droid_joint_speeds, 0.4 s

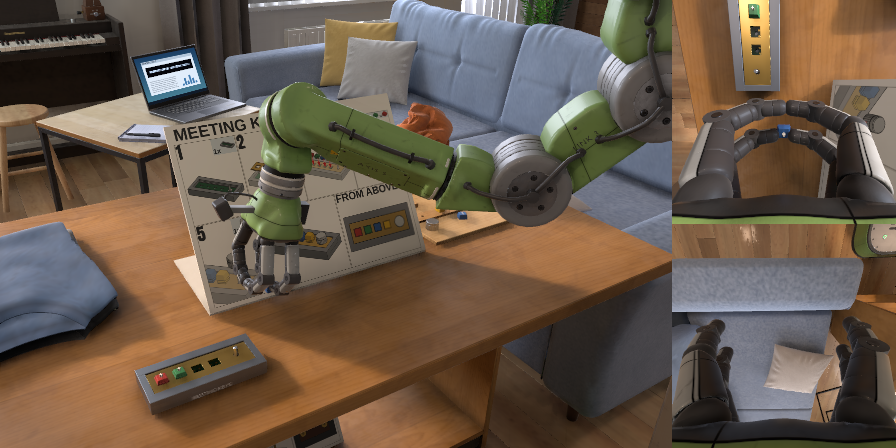R joints 60 66 -10 50 131 134 -20, 388 -734 208, 0 0 -100, 0 100 0, 126, tips 18 -74 147, 18 74 147, -18 74 147, -18 -74 147. L joints 49 -19 52 76 131 119 -93, 326 537 87, 2 26 -97, 100 -3 1, 0, tips 18 7 130, 18 -5 130, -18 -13 131, -18 12 131. Torso joints 760. Base. Camera -363 841 574, 75 -48 -46, -53 -85 1

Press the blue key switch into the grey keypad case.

[0.00, 0.01, 0.00, -0.01, 0.01, -0.01, 0.01, 0.00, 0.000, 0.000, 0.000, 0.000, 0.000, 0.000, 0.000, 0.000, 0.000, 0.000, 0.000, 0.000, 0.39, 0.52, -0.22, -0.43, 0.24, -0.27, -0.21, 1.00, 0.000, 0.000, 0.000, 0.000, 0.000, 0.000, 0.000, 0.000, 0.000, 0.000, 0.000, 0.000, 0.000, 0.000, 0.000, 0.000]
